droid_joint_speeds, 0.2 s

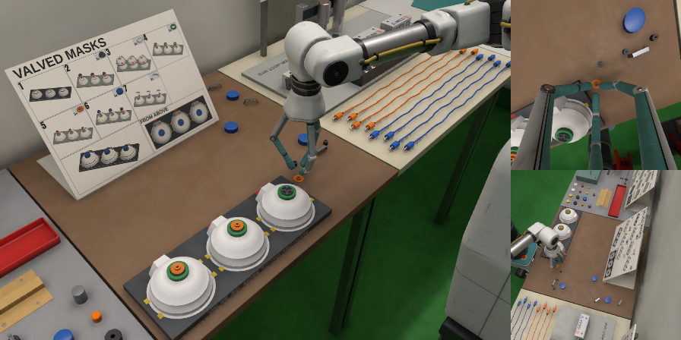R joints 68 55 -85 121 71 -85 -147, 486 -219 39, 0 0 -100, -84 -55 0, 16, tips 0 -15 198, 12 7 198, -12 7 198. Torso joints 382. Base. Camera 11 396 719, 53 -53 -67, -71 -71 0

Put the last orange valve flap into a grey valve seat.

[-0.07, -0.02, -0.04, -0.04, -0.09, 0.07, 0.00, 0.87, 0.000, -0.012, 0.007, 0.016, 0.007, 0.007, -0.016, 0.007, 0.007, 0.000, 0.000, 0.000, 0.00]
